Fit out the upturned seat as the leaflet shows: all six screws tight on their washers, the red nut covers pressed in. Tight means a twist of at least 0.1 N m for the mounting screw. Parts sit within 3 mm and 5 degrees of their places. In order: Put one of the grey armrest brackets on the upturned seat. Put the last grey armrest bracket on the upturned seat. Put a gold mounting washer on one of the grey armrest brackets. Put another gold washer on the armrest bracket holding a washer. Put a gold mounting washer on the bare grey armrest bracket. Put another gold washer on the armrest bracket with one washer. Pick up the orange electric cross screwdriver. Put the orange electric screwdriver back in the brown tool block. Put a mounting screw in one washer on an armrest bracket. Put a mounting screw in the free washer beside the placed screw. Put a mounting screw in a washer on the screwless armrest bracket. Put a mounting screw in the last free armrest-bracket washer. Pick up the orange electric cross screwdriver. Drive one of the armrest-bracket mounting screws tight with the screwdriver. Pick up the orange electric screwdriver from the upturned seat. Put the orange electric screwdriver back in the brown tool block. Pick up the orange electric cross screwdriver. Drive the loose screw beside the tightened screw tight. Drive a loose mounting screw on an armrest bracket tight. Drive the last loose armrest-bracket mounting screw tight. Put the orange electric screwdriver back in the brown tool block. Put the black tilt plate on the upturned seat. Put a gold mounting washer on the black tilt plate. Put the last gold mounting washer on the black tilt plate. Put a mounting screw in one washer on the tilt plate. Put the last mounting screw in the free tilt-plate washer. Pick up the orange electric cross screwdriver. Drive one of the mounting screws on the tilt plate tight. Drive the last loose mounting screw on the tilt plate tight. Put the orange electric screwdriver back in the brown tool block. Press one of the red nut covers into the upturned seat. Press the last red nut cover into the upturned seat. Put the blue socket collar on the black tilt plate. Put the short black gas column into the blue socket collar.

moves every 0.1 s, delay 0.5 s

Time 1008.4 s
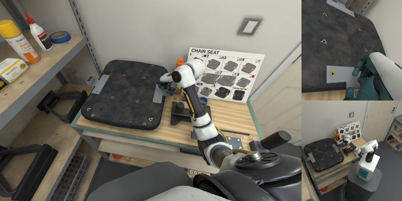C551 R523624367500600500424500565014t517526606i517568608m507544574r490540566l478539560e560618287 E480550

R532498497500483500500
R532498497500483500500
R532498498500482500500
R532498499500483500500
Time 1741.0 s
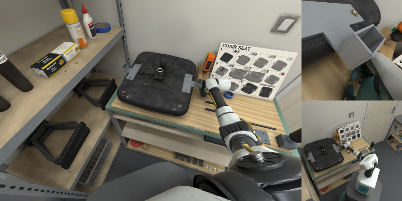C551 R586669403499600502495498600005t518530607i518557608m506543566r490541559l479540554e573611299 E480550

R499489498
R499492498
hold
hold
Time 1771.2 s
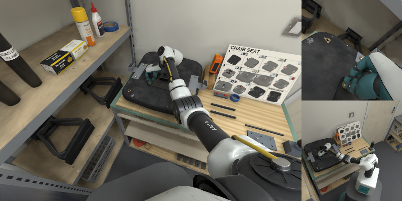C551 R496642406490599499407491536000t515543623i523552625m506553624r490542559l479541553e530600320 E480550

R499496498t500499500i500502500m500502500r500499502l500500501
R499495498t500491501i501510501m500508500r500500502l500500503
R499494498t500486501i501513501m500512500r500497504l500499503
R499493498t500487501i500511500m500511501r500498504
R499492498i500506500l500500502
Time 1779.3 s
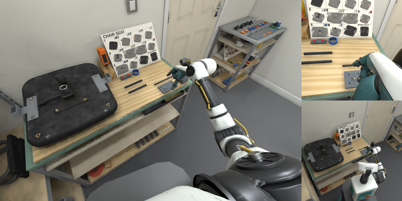C551 R527629389450586493486500599069t515489623i517603625m506543577r490540566l478539560e570614293 E480550

hold
hold
hold
hold
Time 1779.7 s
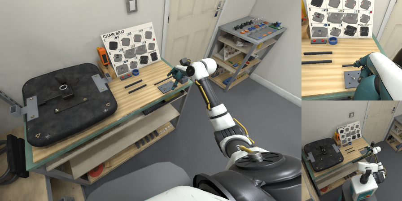C551 R527629389450586493486500599070t515488623i515603625m507544574r490540566l478539560e570614293 E480550

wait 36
R500504504500502502500t500515501i499489501
R500510510500505504500t500517501i499488501
R500517516500508506500t500515501i500487501
R501522521501510508500t500512500i500489500
R502528524501511509500t500514500i500488500
R502530524500512509500t500513500i500489500
R500531523500512509500t500511500i500489500
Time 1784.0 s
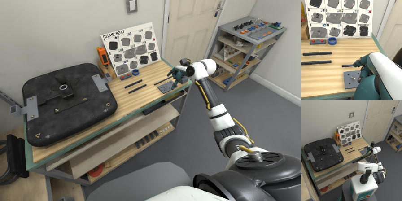C551 R527630391448585494488500599060t515496624i515598625m507544574r490540566l478539560e570614293 E480550

R498531521501511508500t500509500i500488500
R496529517501508505500t500508500i500488500
R495525511501505503500t501500500i500496500
R495519507t501505499i501493499m500500497r500500498l501501498
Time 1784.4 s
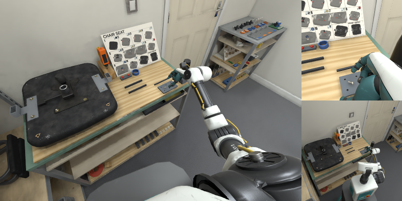C551 R527640400438579502501499600035t515513624i515583625m507544574r490540566l478539560e565616294 E480550

R496514503t500500499i500497500m499500500r500500501l501500500
R497505501t500505499i501493499m500500499r500500499l500500499
Rt500502500i499500500m500500502r500500501l500500501
R499499498i500497499m500500501
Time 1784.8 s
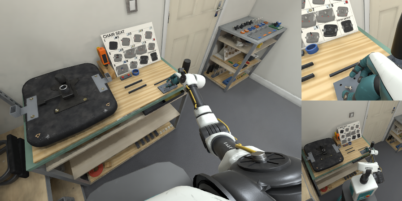C551 R526653408431572510514500599017t515524625i515569626m507544574r490540566l478539560e558616297 E480550

Rt500500501i500503501
hold
R500499499i500502500
R501501498
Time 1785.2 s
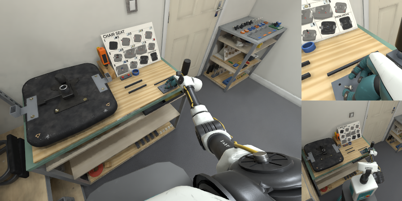C552 R525658410431571511515499599012t515527624i516564625m506544573r490540565l479539559e554616299 E480550

R502502498
R501503498
R500503498
R499502498
R499501499
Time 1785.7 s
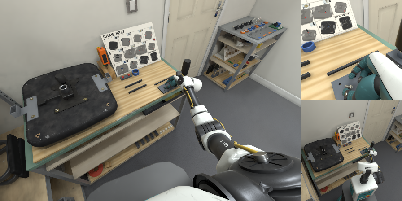C551 R525659410431572511515499599012t515527624i516566626m506543574r490540566l479539560e554616299 E480550

R499500499
R499499499
R499499498
R499499498
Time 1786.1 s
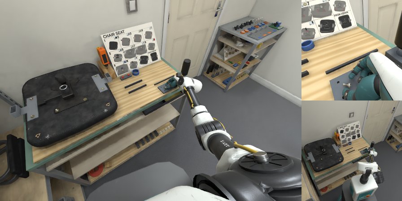C551 R526661410431571511515499599012t515527625i516566625m506544574r490540566l479539560e554616299 E480550

hold
R499499499t499500500
R499498499
hold
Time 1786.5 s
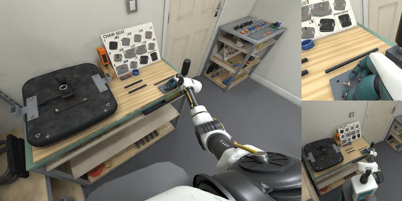C551 R526662410431571511515499599012t516527624i516566625m506544574r490540566l479539560e553616300 E480550

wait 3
Rt499499500
R500498499499500500500t499505500i499497501
R500498499497500500500i500497500
R500498499497500500500t500505500i500496500
Rt500505500i501493500
Rt500505500i500495500
Rt500505500i501494500
Rt500505500i501494500
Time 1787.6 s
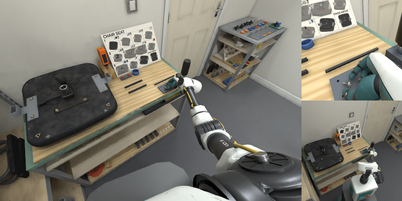C551 R526662410431572510515501599010t515529625i515565626m506543574r490540566l479539560e553616300 E480550

Rt500505500i500497500
Rt500504498i500496498l500500499
Rt500506497i501493497m500500497r500500497l500500497
Rt500504498i501494498
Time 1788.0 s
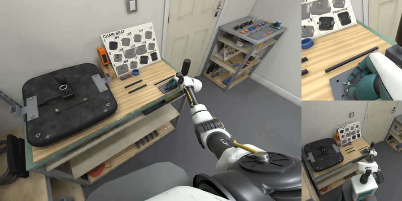C551 R526662410431572509515503599001t515535625i516559626m506543574r490540566l479539560e553615301 E480550

Ri501496499m500500497r500500497
Rm500500497r500500497l501501498
R500498499m500500497r500501498
R499497499
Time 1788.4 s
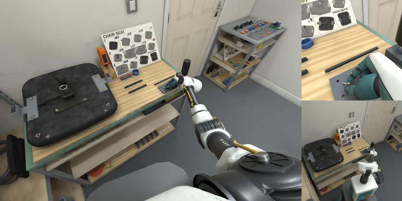C551 R526662410431572509515503599000t515537625i516557626m506543574r490540566l479539559e553615301 E480550

hold
R499497499
R499496499
R499495499
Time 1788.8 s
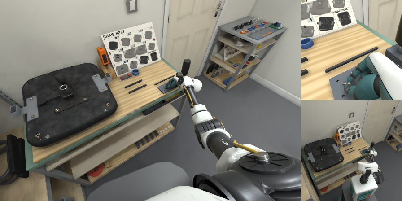C551 R526662410431572509515503599000t515537624i516557626m506544570r490540562l479540556e553615301 E480550

R499495499
Rr500500499
Ri500498499
hold
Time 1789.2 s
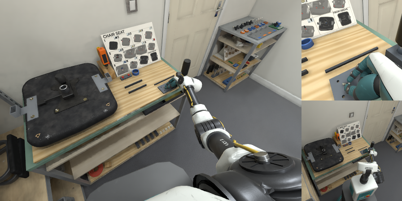C551 R526661410431572509515503599000t515537624i517556626m506544568r490541561l479540555e553615301 E480550

Rt499501501i499499501m500500506r500499505l500499504
Rt500502501i500499501
Ri500498501
Rt500500499i500499500
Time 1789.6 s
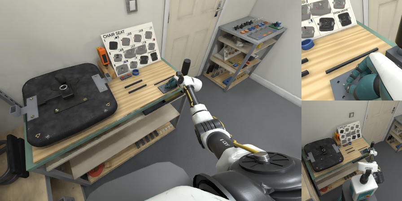C551 R526660410431572509515503599000t516540624i517554625m506544568r490541561l479540555e553615301 E480550

R499496498500500497500t500498500i500502500
R498493499500500494500t500493500i499508500
R496490499500500491500t500490500i499511500
R496487500500500489500t500491500i499510500
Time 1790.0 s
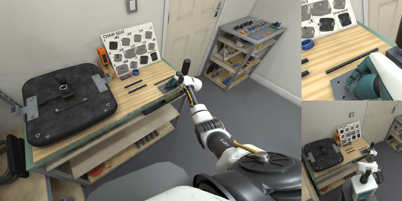C551 R526660410431572509515503599000t515540625i516553626m506543574r490540565l479539559e553615301 E480550

R497488499500500489500
R498490499501500492500
R499494499500500495500
R499497499500500498500
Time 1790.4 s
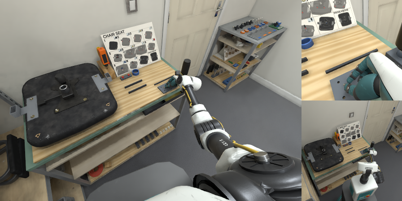C551 R525659410435575508515502599000t515536625i516557626m506544574r490540566l479539559e552615300 E480550

R499498499
hold
hold
hold
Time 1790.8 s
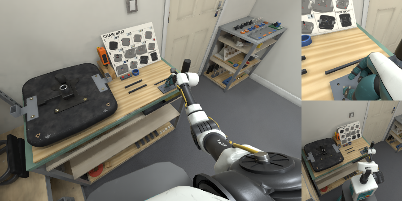C551 R525656410445583509516500599009t515529625i515564626m506544574r490540566l479539559e549616300 E480550

hold
Rt499496501i499506501
Rt499485502i498518502
Rt499471501i499529501
Rt500465498i500534497
Rt501472497i501524496
Rt501485497
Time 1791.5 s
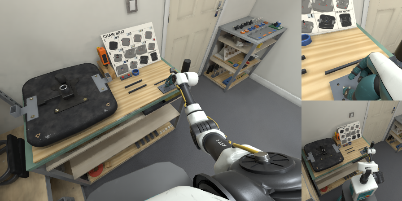C551 R525656410446584509516500599010t515529625i515564626m506544574r490540566l479539559e549616300 E480550

hold
hold
hold
Rt500511501i500488501
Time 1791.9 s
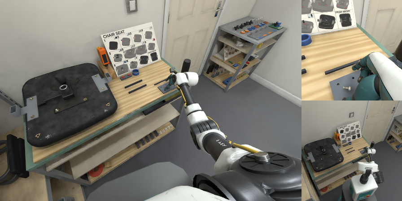C551 R525656410446584509516500599058t514497626i514598626m506544574r490540566l479539559e549616300 E480550

hold
Rt500513500i500488500
Rt500510496i500488489
Rt500512489i501487483
Rt500512483i501489484
Rt501510486i502491492
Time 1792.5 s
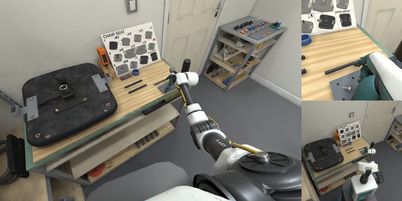C551 R525656410446584509516500599067t515490624i515602625m506544574r490540566l479539559e549616300 E480550

Rt501512492i501490498
Rt501511498i501490500
Rt501510499i500495500
Rt500500499i500499500
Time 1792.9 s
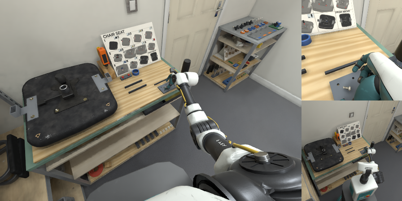C551 R525656410446584509516500599040t515507620i515581616m506544574r490540566l479539559e549616300 E480550

Rt500498499i501498499m500500498r500501498l500500499
Rt500498500i500498500m499500500r500500501l500500501
Rt500503500m500500501r500500501
Rm500500501l500500501
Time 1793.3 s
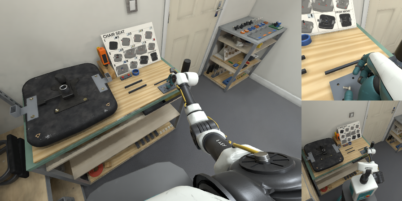C551 R525656410446584509516500599020t517522607i517569608m506544574r490540566l479539559e549616300 E480550

Rt500501500i500499500
Rt500502499i501496498m500500498r500500498l500500498
Rt500501500i500499499m500500499r499500500l500500499
R499499498t500503500i500497499m500500498r500500498l500500498
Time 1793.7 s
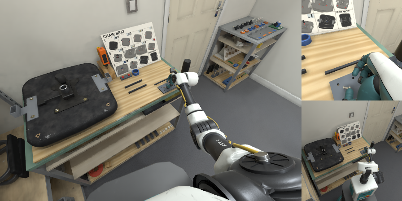C551 R525656410446584509516500599017t517523606i518567607m506544573r490540565l479539559e549616300 E480550

R498502498502500500500t500501501i499502501m500500501r500500501l500500501
R497504498i500502501
R497504498m500500502
R498503499
R498503499
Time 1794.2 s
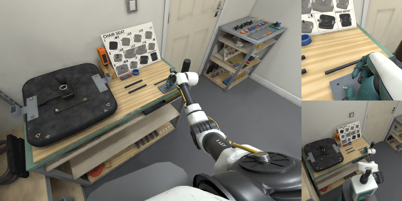C551 R525656410446584509516500599012t517527606i518564607m506543573r490540565l478539559e549616300 E480550

R498503499
R499504498
R499504499
R499504499
